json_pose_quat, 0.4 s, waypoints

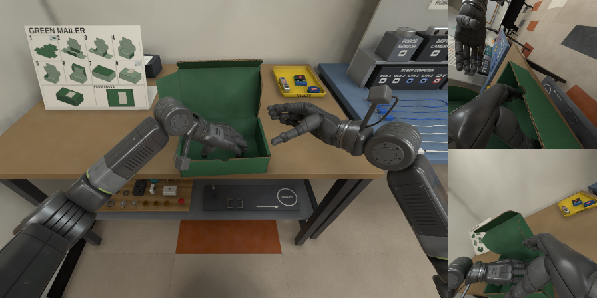R 531 -120 959, 10 94 -34, 99 -10 0, 96, tips 15 -12 123, 21 104 125, 4 106 125, -12 107 122, -28 104 102. L 569 3 809, 34 -1 -94, -4 100 -3, 94, tips 18 9 122, 22 -93 127, 4 -106 125, -12 -107 122, -28 -103 103. Base. Head 0 37. Camera 164 -1 1261, 69 0 -73, 0 -100 0
{"right": {"position": [0.531, -0.120, 0.959], "rotation": [0.385, -0.608, -0.547, -0.427], "gripper": 0.096, "thumb": [0.015, -0.012, 0.123], "index": [0.021, 0.104, 0.125], "middle": [0.004, 0.106, 0.125], "ring": [-0.012, 0.107, 0.122], "little": [-0.028, 0.104, 0.102]}, "left": {"position": [0.569, 0.003, 0.809], "rotation": [0.173, -0.021, 0.985, -0.011], "gripper": 0.094, "thumb": [0.018, 0.009, 0.122], "index": [0.022, -0.093, 0.127], "middle": [0.004, -0.106, 0.125], "ring": [-0.012, -0.107, 0.122], "little": [-0.028, -0.103, 0.103]}, "base": [0.000, 0.000, 0.000], "head": [0.001, 0.645]}

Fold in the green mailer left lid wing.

{"right": {"position": [0.533, -0.111, 0.954], "rotation": [0.349, -0.578, -0.614, -0.408], "index": [0.021, 0.106, 0.125], "ring": [-0.013, 0.107, 0.122]}, "left": {"position": [0.554, 0.017, 0.881], "rotation": [0.108, -0.117, 0.984, -0.077], "gripper": 0.096, "thumb": [0.015, 0.012, 0.123], "index": [0.021, -0.105, 0.124], "little": [-0.028, -0.104, 0.102]}}
